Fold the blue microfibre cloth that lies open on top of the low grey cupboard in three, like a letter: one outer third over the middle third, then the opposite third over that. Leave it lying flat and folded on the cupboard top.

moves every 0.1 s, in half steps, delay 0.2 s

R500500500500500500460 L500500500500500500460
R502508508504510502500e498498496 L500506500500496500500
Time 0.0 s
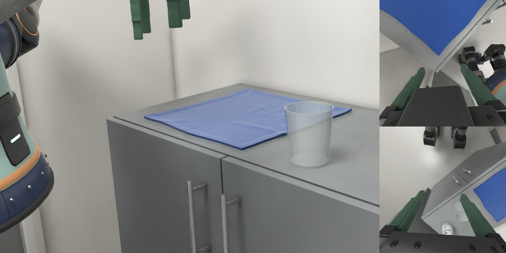C517 R496525462500600500512500599080e464497407 L473542566500600501489501401080e414507599

R508520522512526504500e496494492 L502516498500492498500e492498500
R514534538522544506500e496498484 L504526498500486496500e484492498
R518546550530560508500e504514478 L506534498502480494500e482496498
R520554558534568508500e510530472 L506540498502478494500
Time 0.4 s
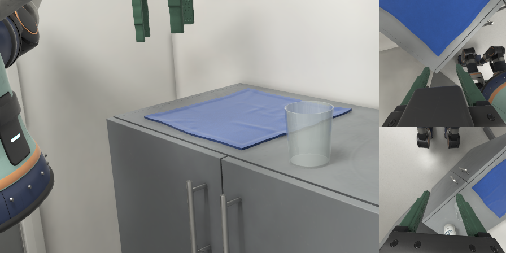C517 R497529466498600509530492595051e464497406 L473546566502600501495501400049e412506599

R522554560534570508500e516542472 L506540498502476494500
R522554560536570510500 L506540498502476492500
R520554560536570510500 L506540498502476492500
R520554558536572510500 L504540498500476494500
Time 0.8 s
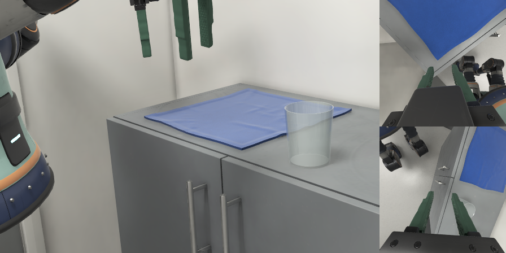C517 R502541479503594533574475563040e467504400 L474555566506600503513502401040e410507599

R520552558536570508500 L504540498500478494500e498510502
R522552558534570508500 L506540498502478494500e502512504
R522554558534570510500 L506540498502476492500e500506502
R518554558534568510500 L504540500502476492500
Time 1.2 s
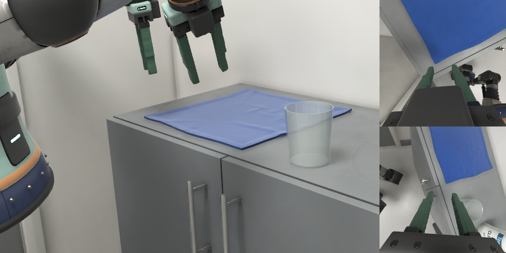C517 R507553492520584551595472509040e468510397 L476564565510599506531502405040e409509599

R516554554534566508500e510514528 L504538498502478494500
R516554552532564508500e520552538 L502538498500478494500
R518558554532566508500e524576548 L502540498500478494500
R518560550532566508500e520578564 L502538500502480494500
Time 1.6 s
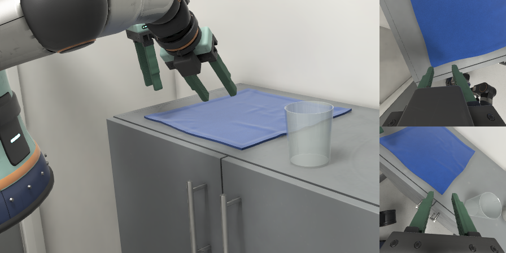C517 R511565504542573554588483455040e471516403 L476572565514599509548501412040e409509599

R516560542528558506500e512570564 L502538500502482494500
R512556532520542504500e504556552 L500534498500486496500e504500502
R508548524510522502500 L500528498
R506534514 L500518500
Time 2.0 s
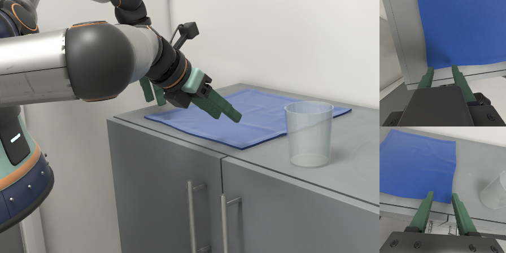C517 R515580514561565546561500420040e473531415 L477581565517598512560500420040e411509600

R502516506
hold
L500500500
hold
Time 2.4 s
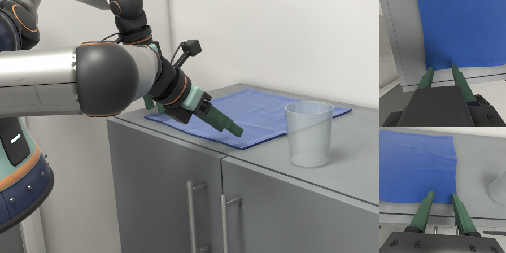C517 R515583515561564545560500420040e473534418 L477583565517598512559500420040e411510600

R502502500
R502506500
R502510500
R502510502
R502512502
R502512500
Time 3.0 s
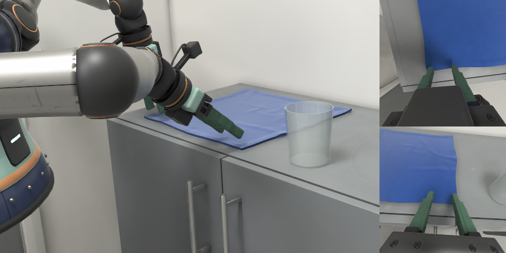C517 R516584515562564545560500420040e473535418 L477583565517598512559500420040e411510600

R504512500502498500500
R502510500
R502510500500500500500
R500508500
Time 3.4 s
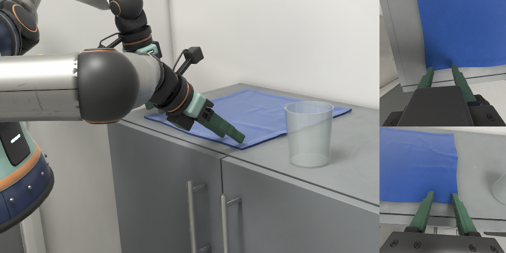C517 R516587516561564546560500420040e473537418 L477583565517598512559500420040e411510600

R500510500
R500512500
R500500500500500500500
hold
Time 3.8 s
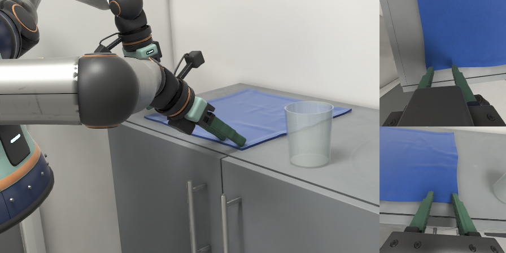C517 R516588516562564546560500420040e473538418 L477583565517598512559500420040e411510600

hold
hold
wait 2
R500504500500500502460
hold
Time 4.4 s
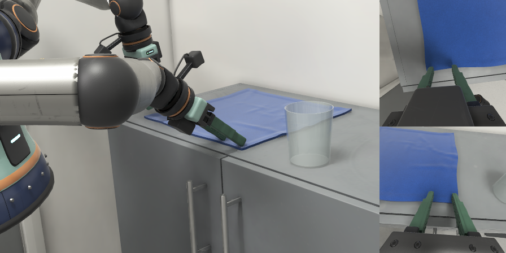C517 R516588516562564546560500420040e473538418 L477583565517598512559500420040e411510600

hold
hold
hold
hold
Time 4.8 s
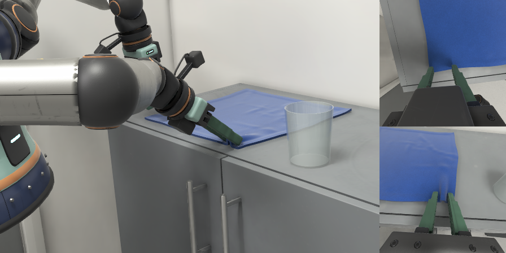C517 R516588516561564547560501420012e473538418 L477583565517598512559500420040e411510600

R500504500498500500500
hold
hold
R498502500 L502502498
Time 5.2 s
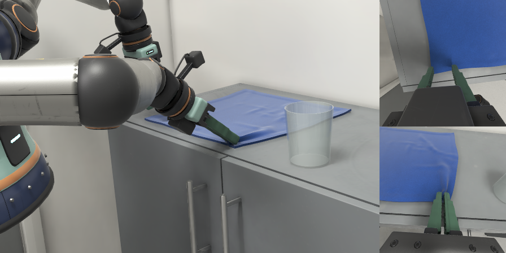C517 R516588516561564546560500420004e473538418 L477583565517598512559500420040e411510600

L502506496500498500500
R498500502 L502508496500496500500
R498498504 L504510494500496500500
R498498504 L504510494500496500500
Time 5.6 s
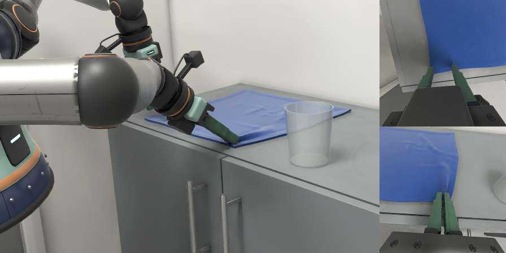C517 R516588516561564546560500420004e473537418 L477584565517598512561500420040e412511600

R498496502 L504508494500496500500
R498496502 L502508494500496500500
R498496502 L502510494500496500500
L502510496
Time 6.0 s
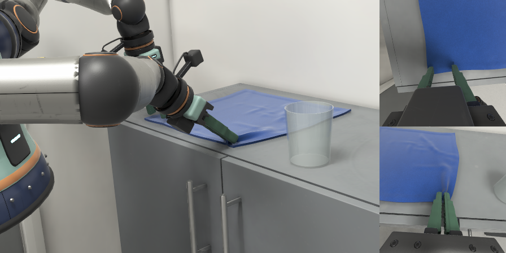C517 R516587516561564546560500420004e473537419 L478586563516598513563500422040e415514601

L502508498
L500508500
L500510502
L500510500
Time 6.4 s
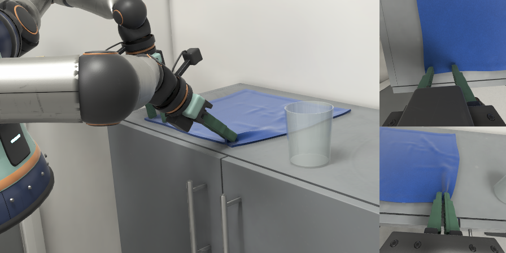C517 R515587517561564546560500420004e473537419 L478588563516598513564500423040e417515601

L500500500
hold
hold
hold
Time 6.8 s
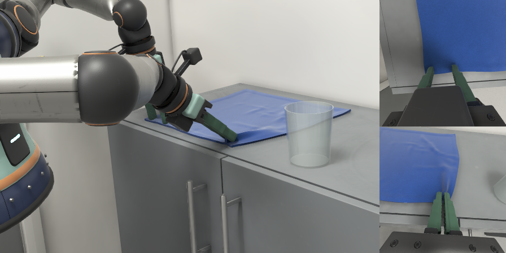C517 R516587517561564546560500420004e473537419 L478588563516598513564500423040e417516601

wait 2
R500500502 L500502500500500500460
R496500506
R490498512 L500504500
R490498512
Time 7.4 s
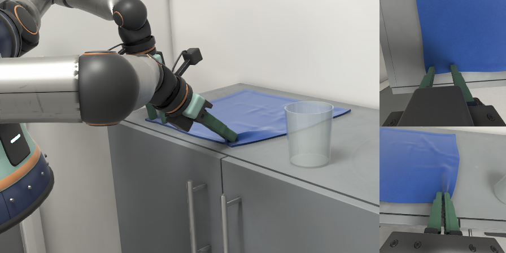C517 R515587517561564546560500420004e473537420 L478588563516598513564500423027e417516601

R492500510
hold
R500500502
L498504500
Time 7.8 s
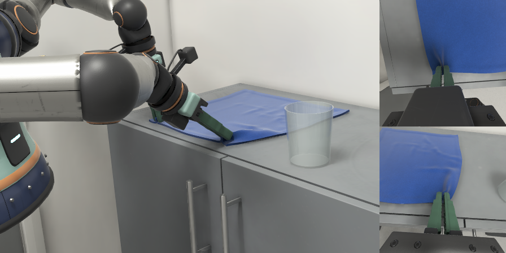C517 R513587519561564546560500420004e473537422 L478588563516598513564500423004e417516601

hold
hold
R494488494498500502500 L494490494496500506500
R490472486496500504500 L488474488492502510500
R484456476496500506500 L484458480490502514500
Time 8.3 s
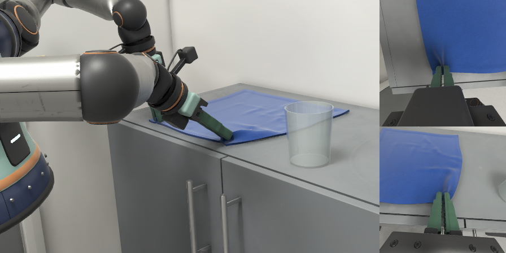C517 R513586519561565546560500420004e473536421 L478587562515598512564500423004e417515601

R476448468494500508500 L478446472488502518500
R470448460492500508500 L472446464486504520500
R466454456492500510500 L466450458484504520500
R464458452492502510500 L462454454484502520500e528534502
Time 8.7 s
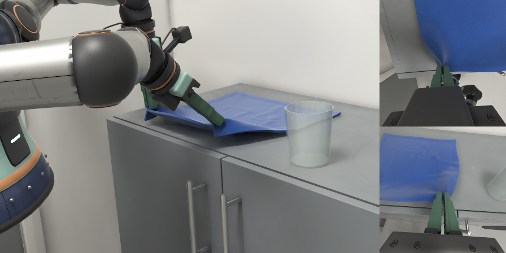C517 R508575512557570543561500420004e473529415 L473577556503600503562500422004e418518602

R462462450492502510500e494460464 L460456454484502522500e524512500
R462464452492500508500 L458460456484502522500e514478494
R464466454494500508500 L462464458486502520500e504456492
R472474462494502508500 L470470464488502514500
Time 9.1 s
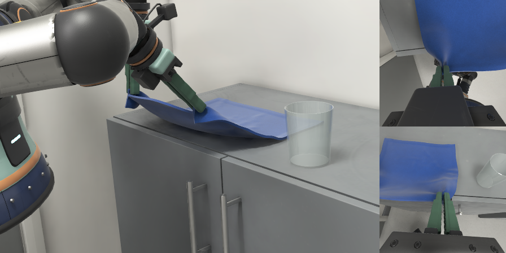C517 R499566502552576539560500420004e472521407 L464567546487599491561500420004e422520602

R480482472 L478478472490500510500
R488492486496500502500 L488488486496500506500
hold
hold
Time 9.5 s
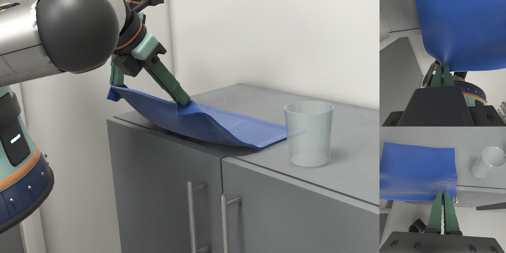C517 R494562496549579537560500420004e471517403 L459562539479597485560500420004e423513600

R502500500
hold
hold
R512496508500502502500 L510496510494500506500
R526492518498502504500 L524492522490500514500
